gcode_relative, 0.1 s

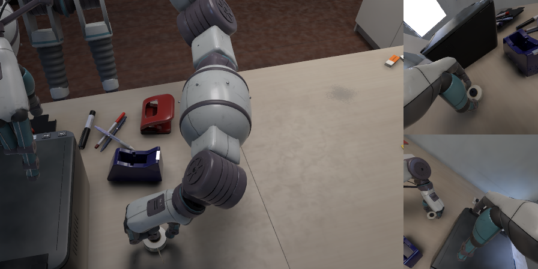R 689 7 303, 0 0 -100, 100 0 0, 83, tips 21 -14 152, 22 125 154, 8 54 93. L 783 170 40, 1 -4 -100, 8 100 -4, 29, tips 21 -24 153, 22 -92 155, 9 -54 90. Camera 1114 190 764, -62 16 -77, 24 97 1

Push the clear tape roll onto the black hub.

T1 G91 G1 X0.0 Y0.0 Z0.0 A0.0 B0.0 C0.0 S83.4
T2 G91 G1 X1.4 Y0.6 Z0.6 A0.2 B-0.3 C0.0 S28.4
